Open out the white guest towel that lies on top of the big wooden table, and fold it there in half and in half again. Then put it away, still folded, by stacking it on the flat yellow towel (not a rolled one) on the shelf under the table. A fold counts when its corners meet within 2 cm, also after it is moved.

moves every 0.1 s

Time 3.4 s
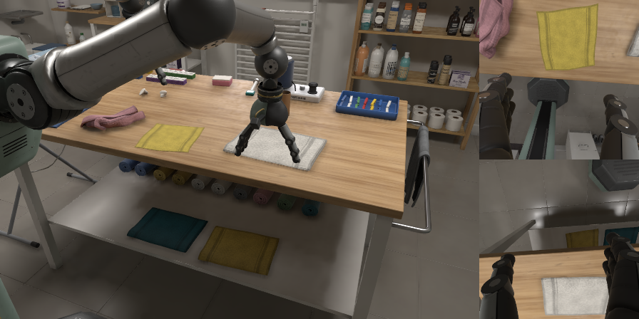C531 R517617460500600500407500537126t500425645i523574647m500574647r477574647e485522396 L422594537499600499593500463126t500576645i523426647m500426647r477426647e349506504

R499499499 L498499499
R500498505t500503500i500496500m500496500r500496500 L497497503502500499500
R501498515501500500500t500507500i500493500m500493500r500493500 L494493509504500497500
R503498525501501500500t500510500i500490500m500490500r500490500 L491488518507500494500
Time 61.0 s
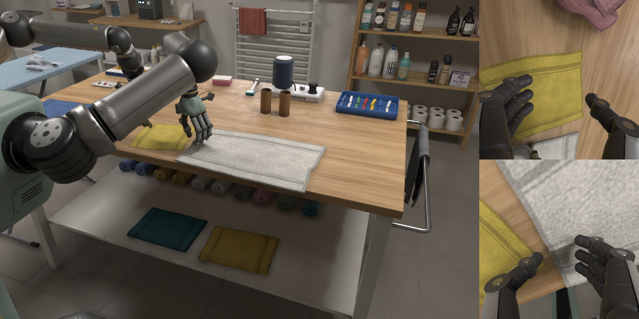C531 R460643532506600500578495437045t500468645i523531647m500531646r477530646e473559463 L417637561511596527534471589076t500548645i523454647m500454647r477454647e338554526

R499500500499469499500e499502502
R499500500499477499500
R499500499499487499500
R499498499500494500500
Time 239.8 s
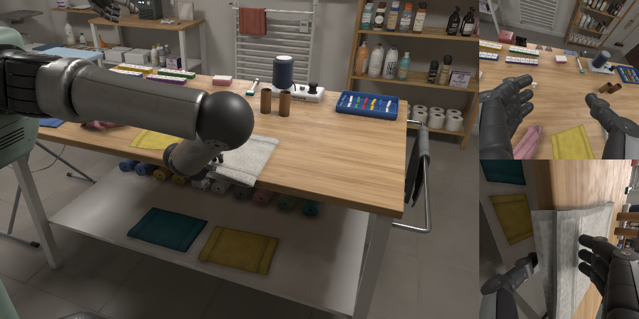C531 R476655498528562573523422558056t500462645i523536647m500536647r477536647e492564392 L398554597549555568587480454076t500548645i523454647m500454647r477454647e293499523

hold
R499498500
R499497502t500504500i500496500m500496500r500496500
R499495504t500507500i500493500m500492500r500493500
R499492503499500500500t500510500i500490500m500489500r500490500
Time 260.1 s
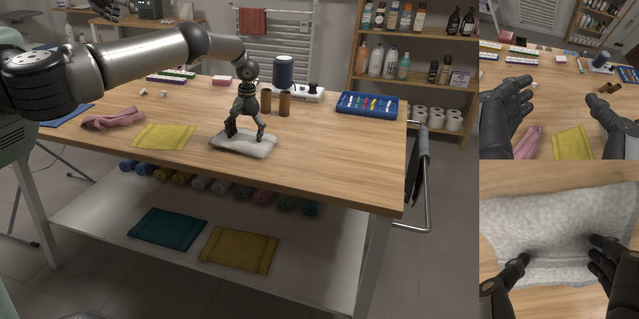C531 R503647542497600501410497543085t500448645i523550646m500550647r477550647e468552477 L398554597549555568587480454076t500548645i523454647m500454647r477454647e293499523

R498501493500489500500r500501500
R498501491500485500500
R498501489500483500500i500500501
R498501488500481500500
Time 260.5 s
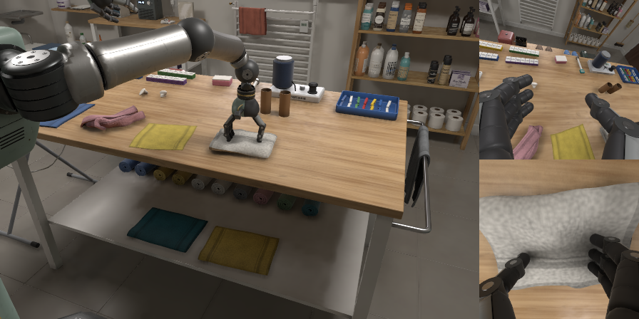C531 R502647538497600501402497521085t500448645i523551646m500551647r477550647e471550474 L398554597549555568587480454076t500548645i523454647m500454647r477454647e293499523

R498501489500481500500
R497502489500481500500
R498501489500481500500i500499500
R498501488500481500500
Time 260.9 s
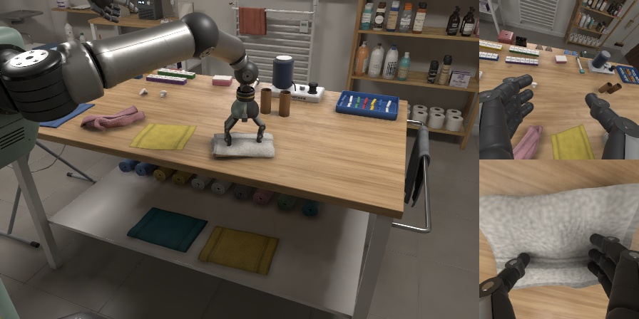C531 R502647535497600500400497492085t500448645i523551647m500551647r477550647e474546470 L398554597549555568587480454076t500548645i523454647m500454647r477454647e293499523

R498502487500481500500i500498500
R497502486499481500500
R497502486499481500500
R497502486500481500500
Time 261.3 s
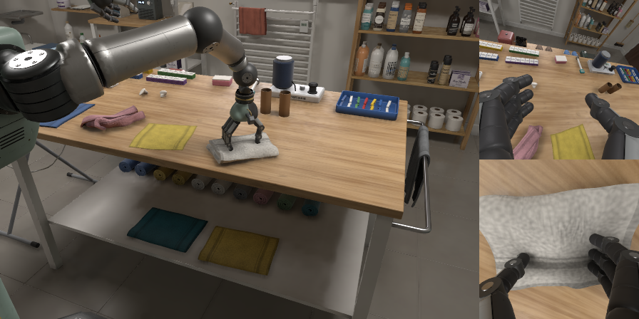C531 R501648530497600499407497464085t500447645i523551646m500550647r477550647e477543466 L398554597549555568587480454076t500548645i523454647m500454647r477454647e293499523

R497502486500481500500
R498502486499481500500
R497502486499481500500t500501500r500502500
R497501486500481500500
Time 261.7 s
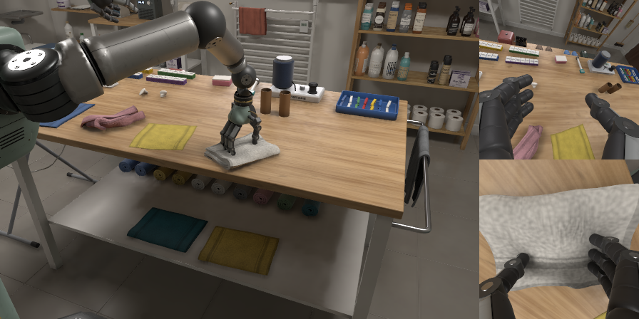C531 R500647525497600499420497439086t500447645i523551646m500550647r477550647e479539462 L398554597549555568587480454076t500548645i523454647m500454647r477454647e293499523

R497502485500481500500t500502501
R497502485500481500500
R497501485500481500500
R497501485499481500500i500499501
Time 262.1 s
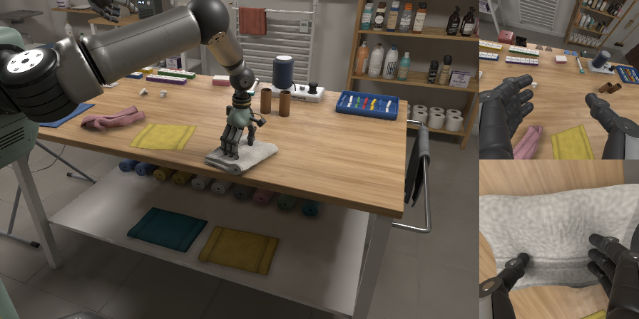C531 R499647519498600498441497420086t500447645i523550646m500550647r477550647e481536457 L398554597549555568587480454076t500548645i523454647m500454647r477454647e293499523

R498502485499482500500
R497502486500481500500t500503500
R497502485500481500500
R497502484499487500500
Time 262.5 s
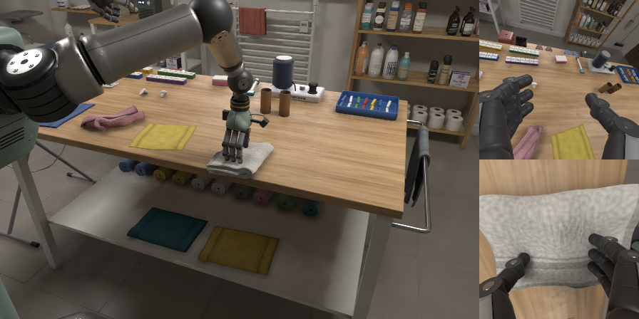C531 R498647514499600498464498407085t500448645i523550647m500550647r477550647e483534453 L398554597549555568587480454076t500548645i523454647m500454647r477454647e293499523

R497502485
R498502488m500501501
R498502493500499500500i500501500r500502500
Ri500501499
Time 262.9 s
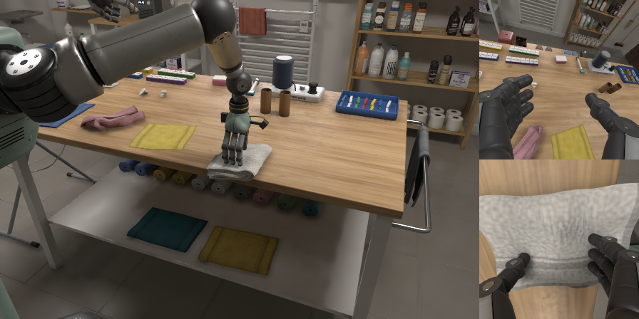C531 R497647511499600498467498406085t500448645i523549647m500550647r477550647e485534450 L398554597549555568587480454076t500548645i523454647m500454647r477454647e293499523

Rt500502500m500501500
Ri500501499r500502500
R500501497t500503500i500499500m500502499r500501500
R500493497t500505500i500496500m500498499r500496500e501502499
R499483497m500496499r500495500e503501494
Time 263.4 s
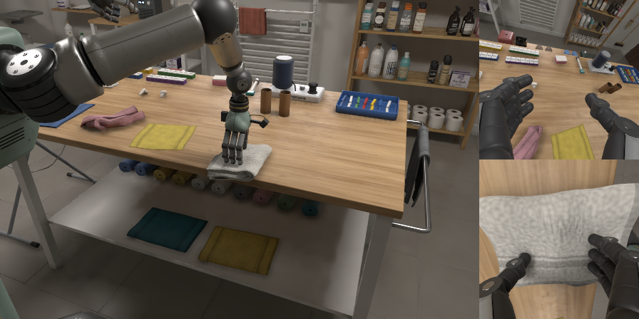C531 R498645510499600497467497406082t500450645i523548646m500550647r477549647e485534449 L398554597549555568587480454076t500548645i523454647m500454647r477454647e293499523

R497478493502501499500m500495500e507499483
R495478487505501498500m500499500r500499500e512500468
R491484478510501496500t500497500m500499500r500499500e518510449
R488491470514501495500t500501500m500499500e520523431
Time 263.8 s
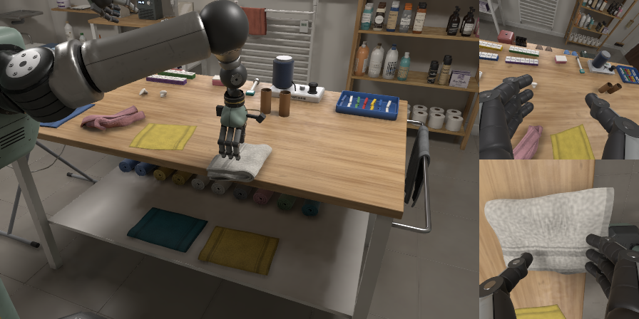C531 R495638504503600509466509407078t500451645i523546646m500547646r477546647e491535432 L398554597549555568587480454076t500548645i523454647m500454647r477454647e293499523

R487495466516501494500i500498500m500498500r500498500e515533425
R486496465516501494500t500501500i500499500m500499500r500499500e507540425
R486496467516501494500e499543427
R487499468516501494500t500501500
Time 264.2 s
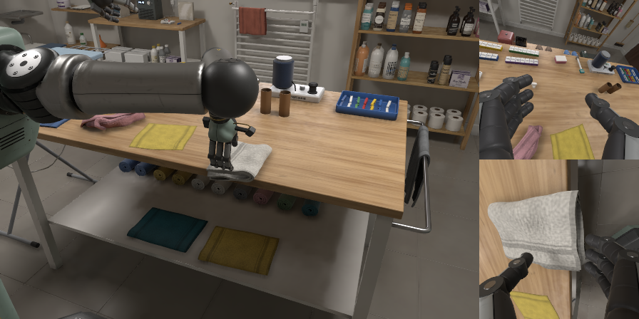C531 R490636489513594533467535413076t500452645i523545646m500546646r477545647e494552398 L398554597549555568587480454076t500548645i523454647m500454647r477454647e293499523

R489504473516500494500
R490508480517500495500
R491512484517500495500e471523444
R492515486516500494500e470515449
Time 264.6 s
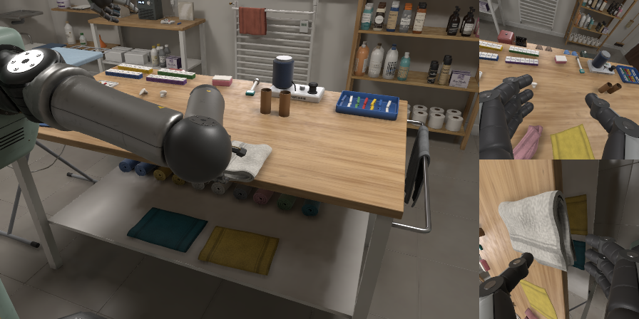C531 R487640481521581555471559425075t500453645i523545646m500546646r477545647e484566370 L398554597549555568587480454076t500548645i523454647m500454647r477454647e293499523

R494516488516500494500e470508458
R495516490516500494500e475502468
R498517493512500495500e489497487
R500519497507500497500e504494504
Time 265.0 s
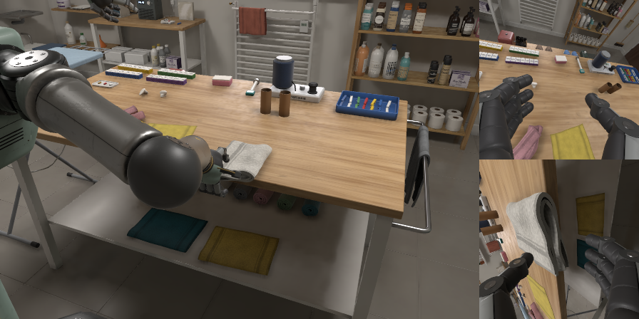C531 R486647477527567569475574437075t500453645i523545646m500546646r477545647e474567357 L398554597549555568587480454076t500548645i523454647m500454647r477454647e293499523

R501519502e515492518
R501518504e519491524
R500512503
R499503501
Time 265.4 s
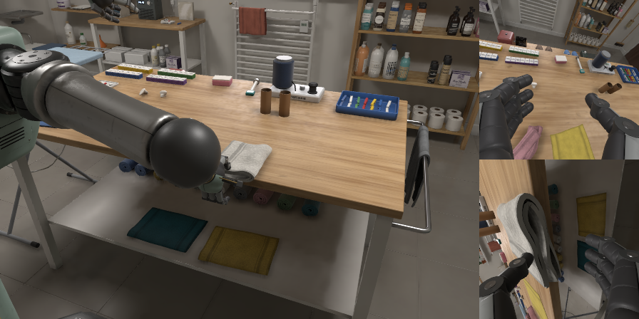C531 R487654479527566570476575438075t500453645i523545646m500546646r477545647e480564364 L399554597549555568587480454076t500548645i523454647m500454647r477454647e293499523

hold
hold
hold
hold
